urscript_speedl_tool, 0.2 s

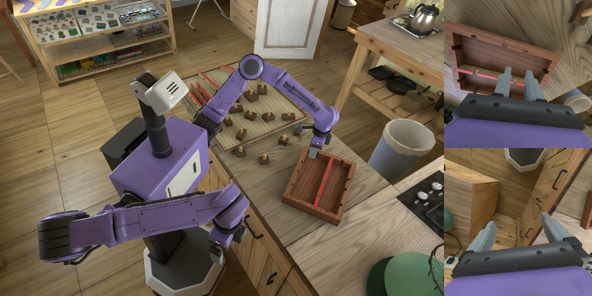R 11 730 298, 0 100 0, 50 0 87, 94. L 392 911 774, 0 100 0, 40 0 92, 30. Base. Camera 1067, 0 75 66, 100 0 0

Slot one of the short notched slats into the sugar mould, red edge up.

speedl(in_tool([0.000, 0.000, 0.000, 0.00, 0.00, 0.00]), a=5) # right
rq_move(0) # right
speedl(in_tool([0.004, 0.003, 0.000, 0.00, 0.00, 0.00]), a=5) # left
rq_move(174) # left
set_base([0.000, 0.000, 0.45])
